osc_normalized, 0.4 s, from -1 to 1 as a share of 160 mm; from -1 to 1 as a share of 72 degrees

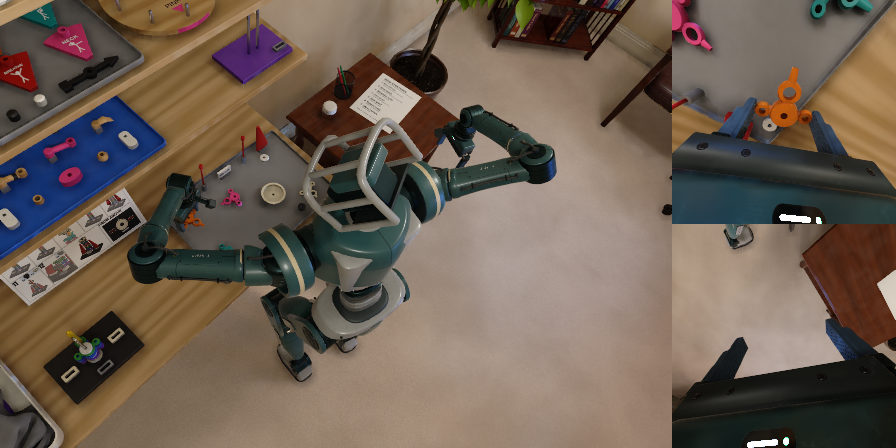R 169 -517 226, 0 0 -100, 99 -17 0, 110. L 439 321 85, 1 0 -100, -57 82 0, 74. Base. Camera -331 508 1553, 31 -36 -88, -54 -83 15

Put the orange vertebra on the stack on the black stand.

[0.000, 0.000, 0.000, 0.000, 0.000, 0.000, -1.00, -0.372, 0.386, 0.225, 0.001, 0.001, 0.458, -0.17, 0.000, 0.000, 0.000]
